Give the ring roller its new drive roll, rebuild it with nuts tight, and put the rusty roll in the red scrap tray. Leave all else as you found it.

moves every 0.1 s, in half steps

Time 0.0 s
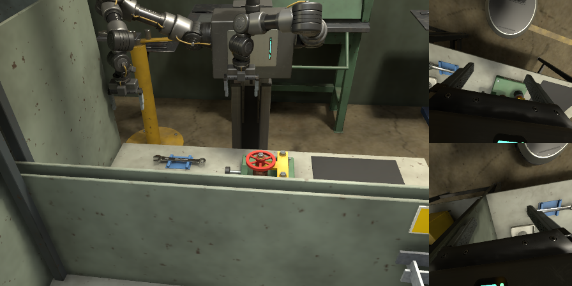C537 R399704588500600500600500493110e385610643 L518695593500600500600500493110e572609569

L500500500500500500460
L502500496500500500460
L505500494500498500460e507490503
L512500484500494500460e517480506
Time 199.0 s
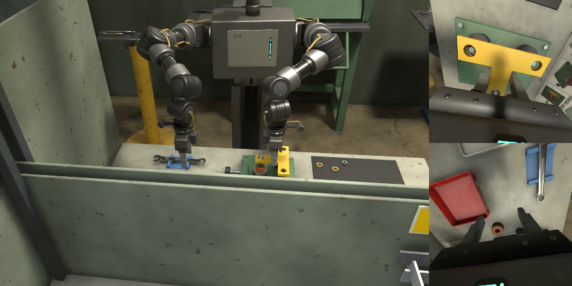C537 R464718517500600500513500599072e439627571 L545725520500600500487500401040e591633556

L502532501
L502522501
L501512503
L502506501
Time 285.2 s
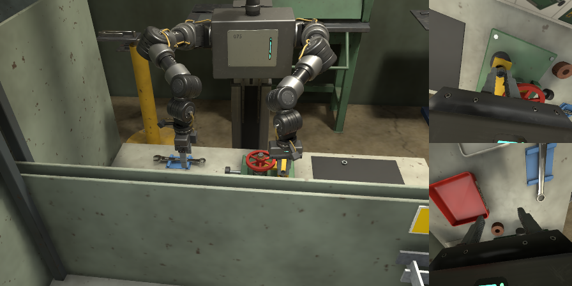C537 R464718517500600500513500599072e439627571 L551725504500600500401500513018e583638556

L504502500500624500500e503502499
L503502499500622500500e500500500
L503502499500624500500e500500500
L503502497500624500500e496502500
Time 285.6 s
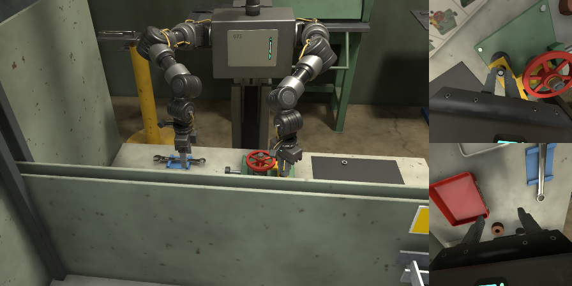C537 R464718518500600500513500599072e439627571 L552726504500600500446500584018e583638556

L503502497500622500500e498504499
L502502496500624500500e500502500
L501502498500624500500e497498501
L501502498500616500514
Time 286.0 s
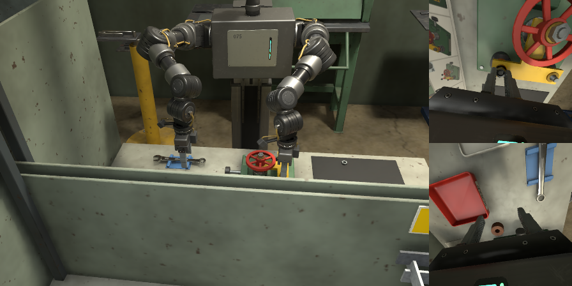C537 R464718518500600500513500599072e439627571 L552726503500600500530500595018e582638556

L501502498500574500513
L500502500500532500500
hold
L500498500500496500500
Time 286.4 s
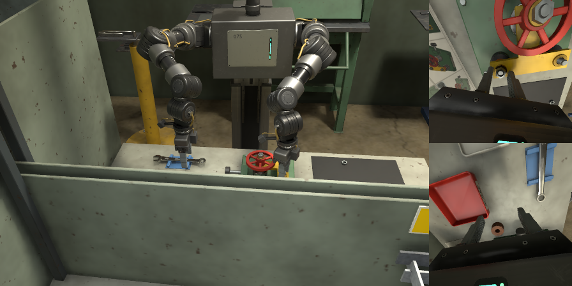C537 R464718517500600500513500599072e439627571 L552726503500600500551500586031e582636556

L499498502500482500500
L497500503500460500500
L497500501500426500500
L500500500500394500500
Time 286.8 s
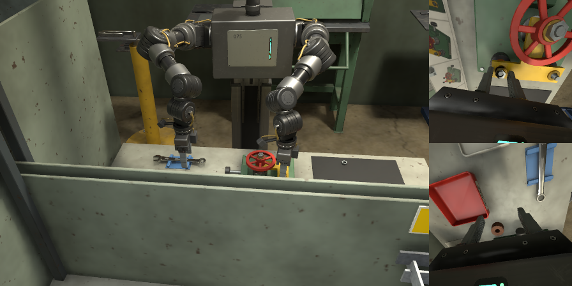C537 R464718517500600500513500599072e439627571 L551726503500600500515500599031e582638556

L502500501500378500500
L502500501500376500500
L502500501500374500500
L500500500500374500500e496508500
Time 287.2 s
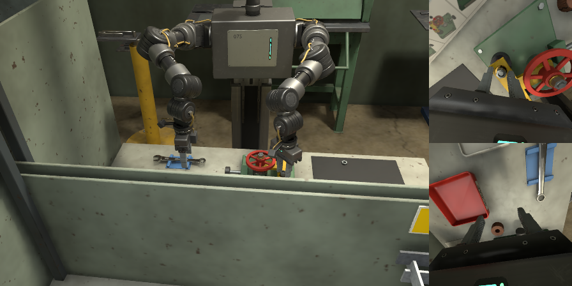C537 R464718517500600500513500599072e439627571 L552726503500600500433500574031e582643555

L500500500500374500500e495498502
L497500501501374498500e493498501
L497500501500374500500e497500501
L500500500500376500500e500500500
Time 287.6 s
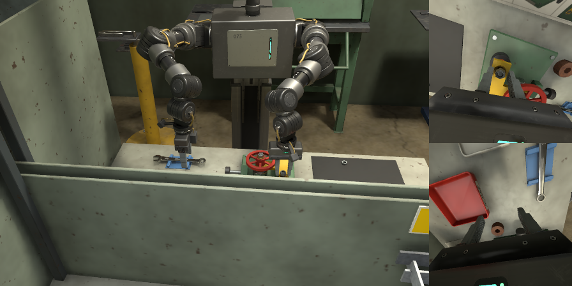C537 R464718517500600500513500599072e439627571 L551726503500600500400500494031e582643555

L503498499500374500500e502496501
L502500501500374500500e497502501
L500498500500374500500e497502501
L500500500500376500500e497500501
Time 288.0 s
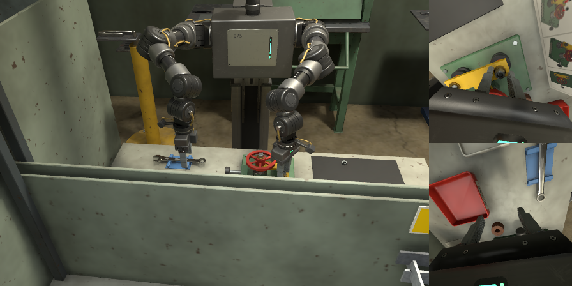C537 R464718517500600500513500599072e439627571 L552726503500600500442500418031e582643555

L499500502501374498500e500498500
L499498502500374500500e499494502
L499500502500372500500e502496501
L502500501500374500500e504496500
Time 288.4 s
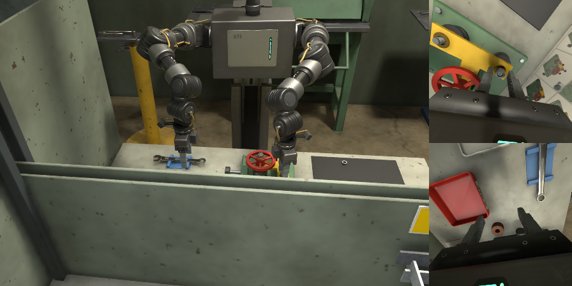C537 R464718517500600500513500599072e439627571 L551726503500600500527500404031e582642555

L501500503500374500500e500504500
L502500501500374500500e500502500
L499502502500378500500e500500500
L499500502500386500500
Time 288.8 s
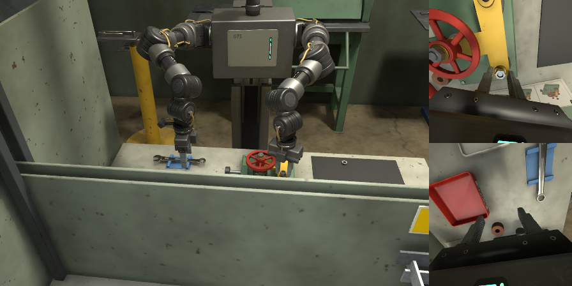C537 R464718517500600500513500599072e439627571 L551726503500600500591500459031e582642555

L499498502500408500500e500500500
L500498500500432500469
L500498500500462500500
hold
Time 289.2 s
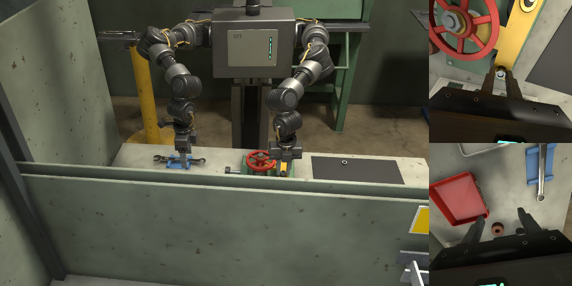C537 R464718517500600500513500599072e439627571 L551726504500600500600500499020e582643555

hold
hold
hold
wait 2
L500500500500548500500
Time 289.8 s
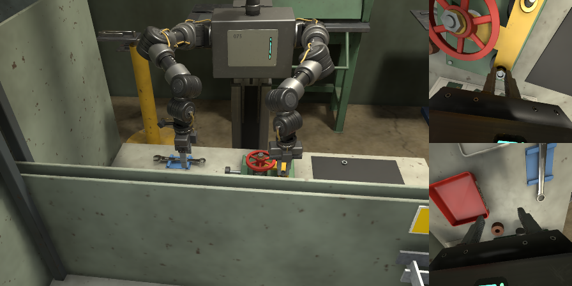C537 R464718517500600500513500599072e439627571 L551726504500600500600500497018e582643555

L501500498500596500500e498476504
L501500498500622500500
L501498498500622500500
L499498497500622500500e499490502
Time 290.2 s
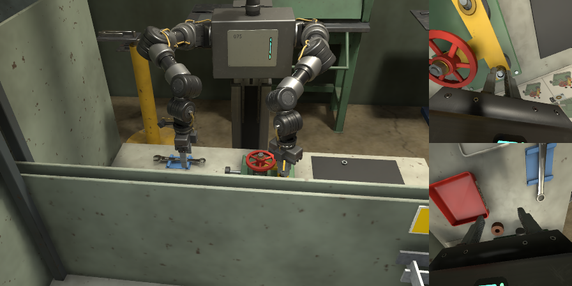C537 R464718517500600500513500599072e439627571 L552726503500600501564500423018e582638556

L499498497500622500500e500500500
L499498497500624500500e500502500
L499498497500622500500e500500500
L501498498499624502500e503500499
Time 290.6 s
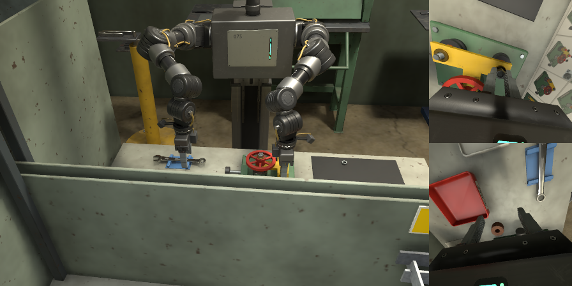C537 R464718517500600500513500599072e439627571 L552726503500600500483500402018e582638556

L501498498499624502500e503500499
L500498500500624500500e500500500
L500500500500624500500e500502500
L500500500500622500500e497498501
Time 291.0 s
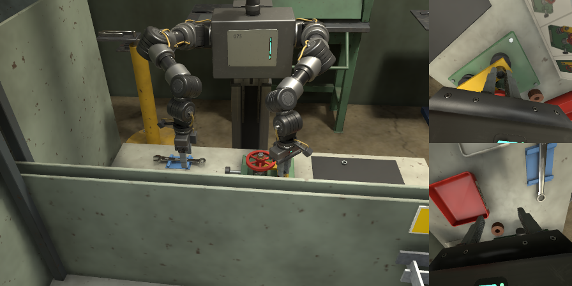C537 R464718517500600500513500599072e439627571 L551726503500600500413500451018e582639556

L500500500500622500500e500500500
L500500500500624500500e500500500
L502500501500622500500e500500500
L502500501500624500500e504498500
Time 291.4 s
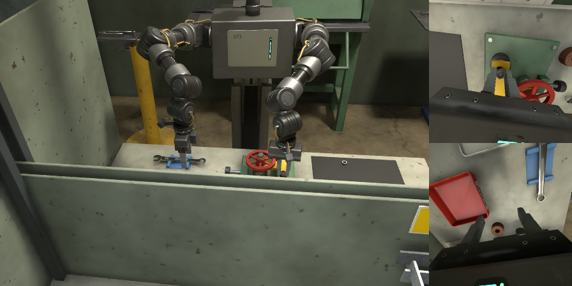C537 R464718517500600500513500599072e439627571 L551726503500600500406500535018e582638556

L502498501500624500500e503502499
L502498501502624501500
L502498501502624501500e500500500
L502498501500624500500e500500500
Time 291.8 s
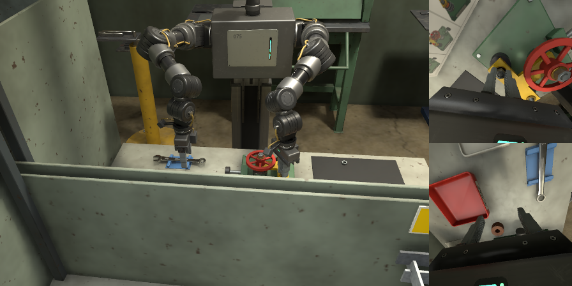C537 R464718517500600500513500599072e439627571 L551726503500600500467500595018e582638556

L502498501500622500500e504498500
L502498501500622500500
L502498501500616500515
L503498499500576500513e497488503
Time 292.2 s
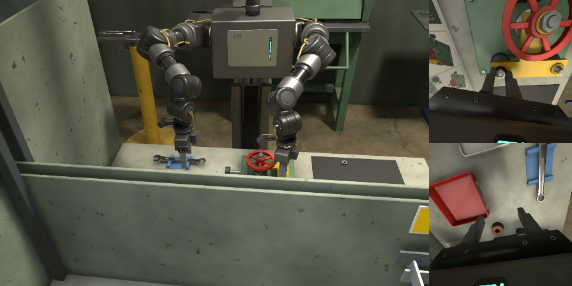C537 R464718517500600500513500599072e439627571 L551726503500600500547500588029e582636556

L500498500500532500500
L499500502
L500500500500496500500
L500500500500482500500
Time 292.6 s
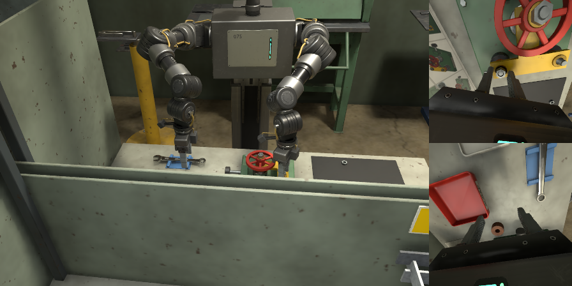C537 R464718517500600500513500599072e439627571 L551726503500600500550500586031e582636557

L499500502500460500500
L500500500500426500500
L501500498500394500500
L502502501500376500500
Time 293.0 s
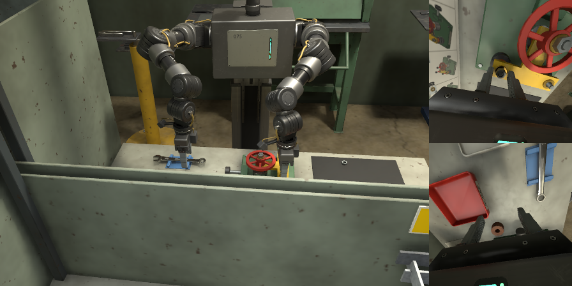C537 R464718517500600500513500599072e439627571 L551726503500600500495500600031e582639556

L502500501500376500500
L502500501500374500500
L500500500500374500500e498510499
L499502502501374498500e498502499
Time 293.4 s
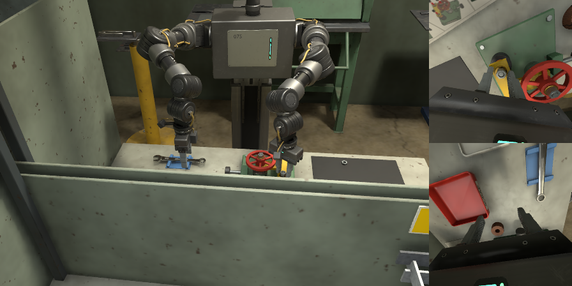C537 R464718517500600500513500599072e439627571 L552726503500600500419500559031e582643555

L499500502501374498500e497494501
L499500502500374500500
L500498500500376500500e503500499
L502498501500372500500e502494501
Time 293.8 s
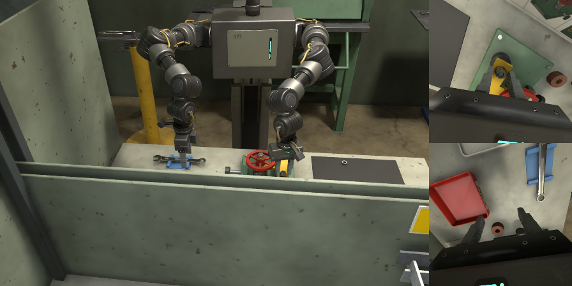C537 R464718517500600500513500599072e439627571 L552726503500600500404500474031e582643555

L500496500501374498500e497490501
L500498500500374500500e497500501
L498500499500374500500e498504499
L500502500500372500500e500502500
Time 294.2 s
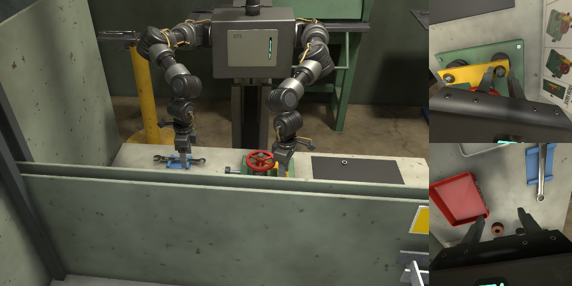C537 R464718517500600500513500599072e439627571 L551726503500600500460500408031e582643555

L500500500500374500500e497500501
L502498501500374500500e502498501
L501500503500374500500e502496501
L501500503500376500500e500502500
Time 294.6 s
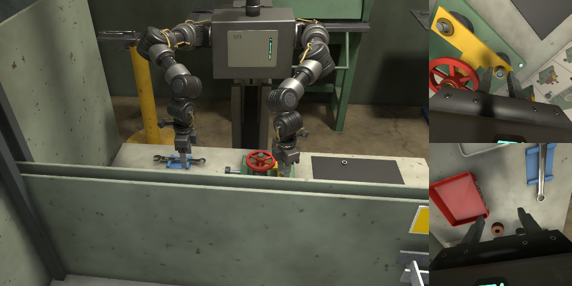C537 R464718517500600500513500599072e439628571 L552726503500600500546500411031e582642555

L500500500500376500500e498504499
L502502501500378500500e497502501
L499502502500386500500e502500501
L500496500500406500500
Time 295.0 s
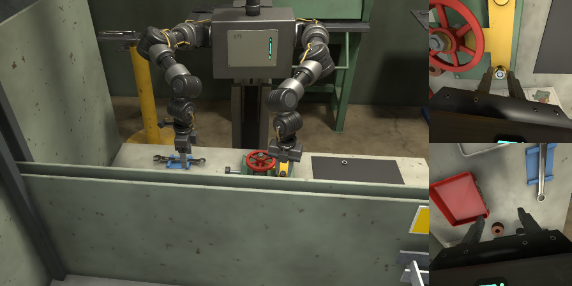C537 R464718517500600500513500599072e439627571 L551726503500600500597500475031e582643555

L500498500500432500469e497496501
L500500500500462500500
hold
L502500501
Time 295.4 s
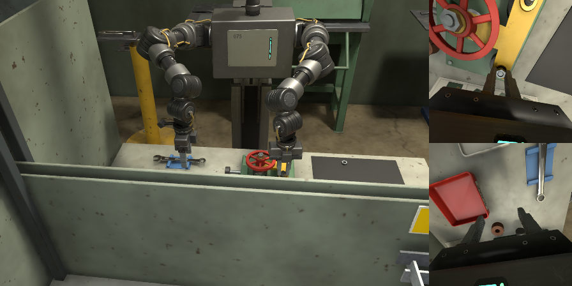C537 R464718518500600500513500599072e439627571 L551726503500600500600500498018e582642555

hold
hold
L502500501500550500500
L502500501500598500500
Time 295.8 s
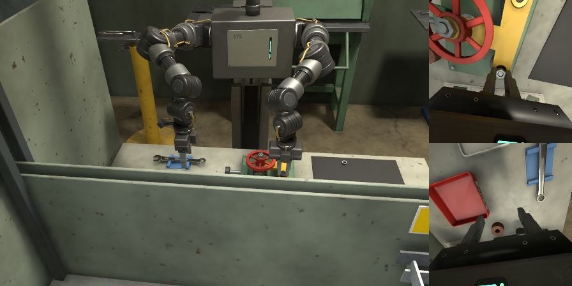C537 R464718517500600500513500599072e439627571 L551726503500600500597500476018e582642555

L502500501500622500500
L502502501500624500500
L502502501500624500500e499490502
L502502501500624500500e500500500
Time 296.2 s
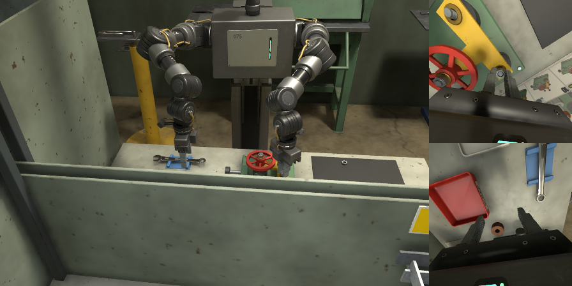C537 R464718518500600500513500599072e439627571 L551726503500600500544500410018e582638556

L502500501500624500500e498506499
L502500501500622500500
L504500502500624500500e500500500
L504502502500624500500e500500500
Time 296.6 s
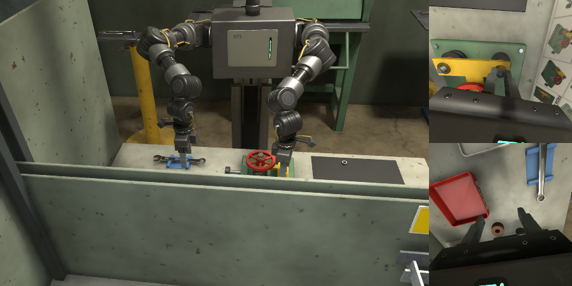C537 R464718517500600500513500599072e439627571 L551726503500600500459500409018e582638556

L504502502500624500500e503504499
L504500502500624500500e503502499
L504500502500624500500e503502499
L504500502500622500500e500498500
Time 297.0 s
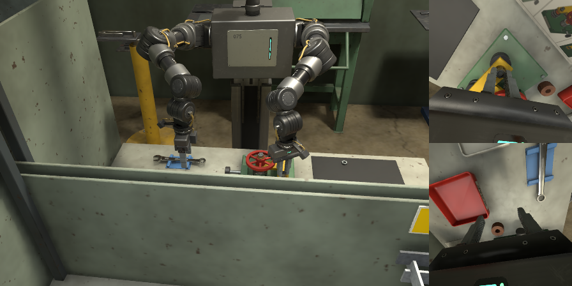C537 R464718517500600500513500599072e439627571 L551726503500600500404500473018e583638556

L504500502500624500500e500500500
L502500501500624500500e500500500
L502500501500624500500e500500500
L502500501500624500500e500502500
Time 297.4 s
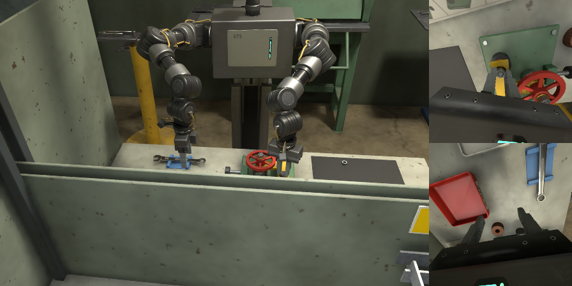C537 R464718517500600500513500599072e439627571 L551726503500600500418500557018e582638556

L502500501500622500500e500502500
L502500501500624500500e500500500
L502500501500624500500e500500500
L502500501500624500500e500498500
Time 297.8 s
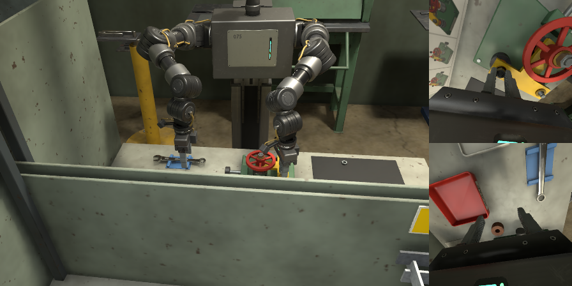C537 R464718517500600500513500599072e439627571 L551726503500600500492500600018e582638556

L502500501500622500500
L502500501500614500515
L502500501500576500513
hold
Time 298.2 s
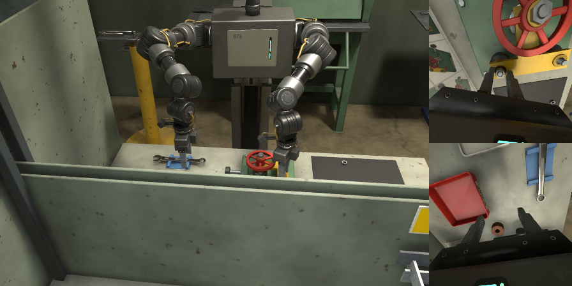C537 R464718517500600500513500599072e439627571 L552726503500600500554500584031e582635556

L500500500500506500500
L500500500500498500500
L498500499500482500500
L500498500500460500500
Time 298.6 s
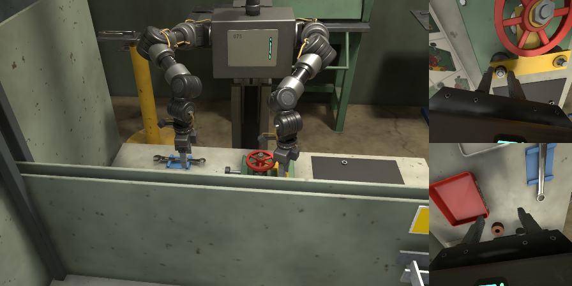C537 R464718517500600500513500599072e439627571 L552726503500600500547500588031e582635556

L500498500500426500500
L500498500500394500500
L498500499500376500500
L500502500500374500500
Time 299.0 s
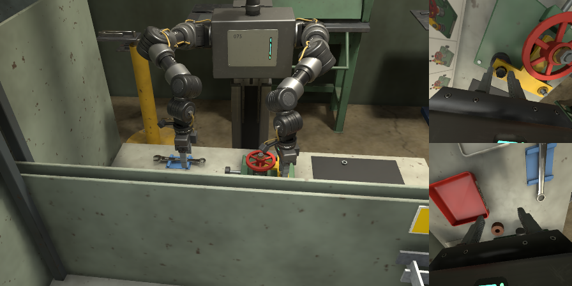C537 R464718517500600500513500599072e439627571 L551726503500600500475500597031e582640556

L500502500500374500500
L500502500500376500500e498512499
L499500502500376500500
L499498502501374498500e496500500
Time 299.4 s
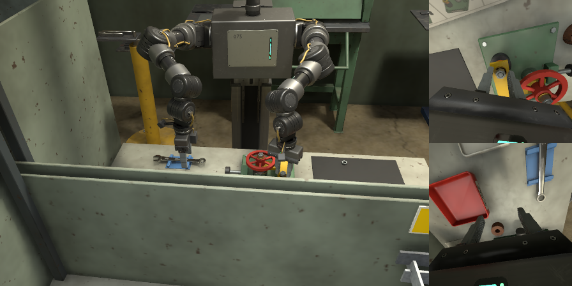C537 R464718517500600500513500599072e439627571 L551726503500600500409500542031e582643555

L502498501500374500500e499494502
L500498500500374500500e500498500
L501500503500372500500e503502499
L499500502500372500500e500498500
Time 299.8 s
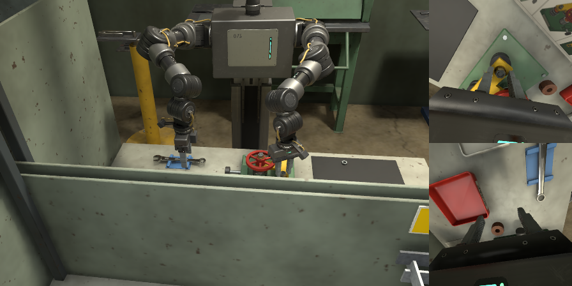C537 R464718517500600500513500599072e439627571 L551726503500600500411500455031e582643555

L500500500500374500500e502496501
L498498499500374500500e497498501
L500500500500374500500e497500501
L499500502500374500500e500500500
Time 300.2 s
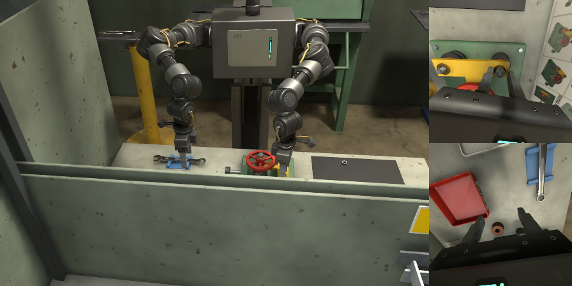C537 R464718517500600500513500599072e439627571 L551726503500600500479500402031e582643555

L503502503500374500500e502500501
L504500502500376500500e504498500
L502500501500374500500e500502500
L500498500500374500500e500498500
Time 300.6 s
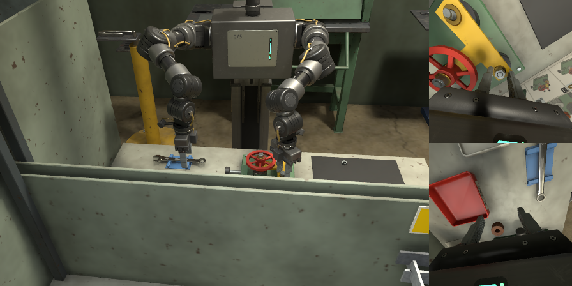C537 R464718517500600500513500599072e439627571 L552726503500600500563500422031e582643555

L499500502500380500500
L499500502500388500500e500500500
L500500500500408500500
L500498500500432500469
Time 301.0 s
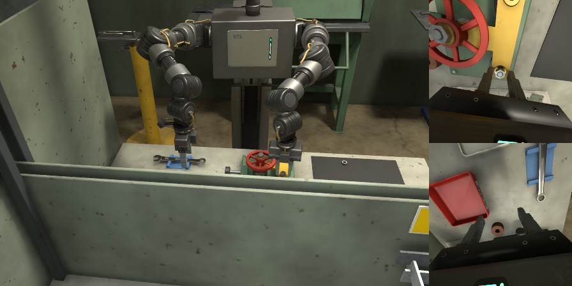C537 R464718517500600500513500599072e439627571 L551726503500600500599500484031e582643555

L499500502500462500500e497498501
hold
hold
hold
hold
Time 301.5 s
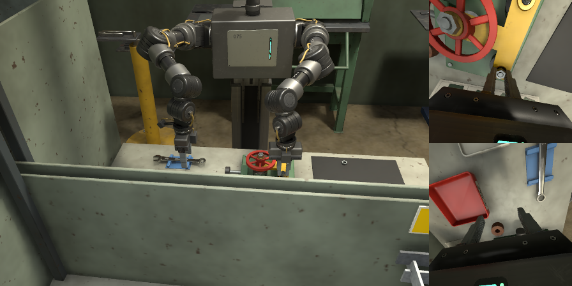C537 R464718517500600500513500599072e439627571 L551726503501600500600499495018e582643555

L500498500500548500500
L500500500502596501500
L500500500502620501500
L500498500500622500500
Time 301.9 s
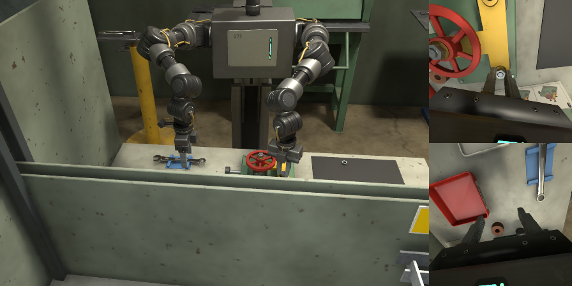C537 R464718518500600500513500599072e439627571 L551726503500600500583500445018e582640556

L500500500500624500500e504486502
L500500500500622500500e504498500
L500500500500622500500e503502499
L500500500500624500500e503502499
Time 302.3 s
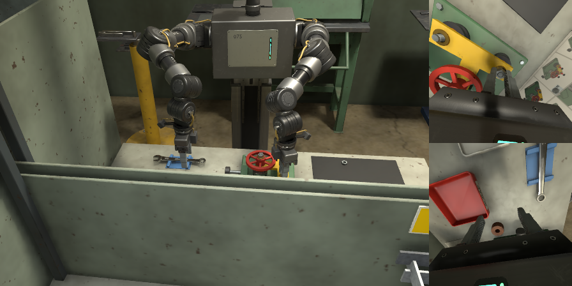C537 R464718517500600500513500599072e439627571 L552726503500600500511500401018e582639556

L500500500500624500500e500500500
L500500500502622501500e500500500
L500500500502622501500e500500500
L500498500500622500500e500500500
